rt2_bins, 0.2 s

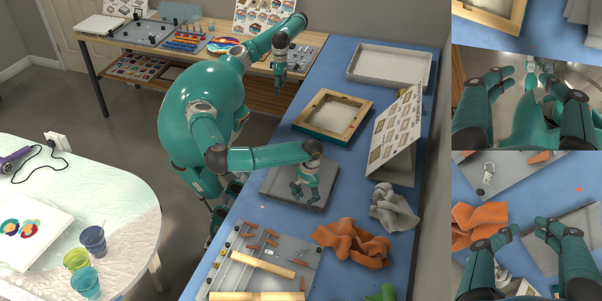R 507 -375 944, -3 -2 -100, -87 48 2, 25, tips 0 -21 146, 12 20 147, -12 21 147. L 293 137 1052, 0 1 -100, -1 -100 -1, 40, tips 0 29 146, 12 -28 147, -12 -28 147. Base. Camera 610 -1319 2027, -28 69 -67, 94 33 -7

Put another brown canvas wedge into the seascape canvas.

0 128 128 128 128 128 128 205 128 128 128 128 128 128 128 128 128 128 128 128 128 128 128 173 128 128 128 128 128 128 128 128 128 127 116 127
